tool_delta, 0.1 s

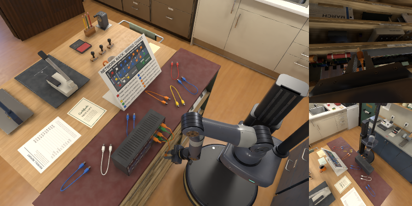R 85 1329 520, -69 69 21, -23 7 -97, 24. Base. Camera 2005, 0 82 58, 100 0 0

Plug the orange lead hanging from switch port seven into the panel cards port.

R501500500494500495500 B500500500
